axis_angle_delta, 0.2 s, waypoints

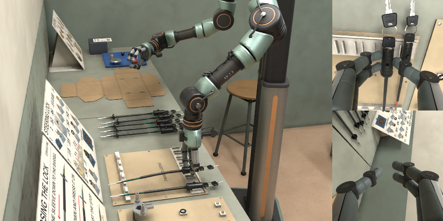R 508 -39 198, 47 86 -21, -1 24 97, 16, tips 0 -17 146, 12 16 146, -12 16 147. L 223 611 62, 0 0 -100, -30 95 0, 15, tips 0 16 145, 12 -16 146, -12 -16 146. Base. Camera 212 1824 804, 7 -91 -41, -100 -8 1

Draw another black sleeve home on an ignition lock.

right gripper: 1.6; thumb: 0.0 0.0 0.0; index: 0.0 0.0 0.0; middle: 0.0 0.0 0.0
left position: 0.0 -0.1 -1.4; rotation: 0.62 -0.12 -0.78 0.1; gripper: 0.0; thumb: 0.0 -2.1 -0.9; index: 0.0 1.7 -0.7; middle: 0.0 1.8 -0.8
base: 0.0 0.0 0.0
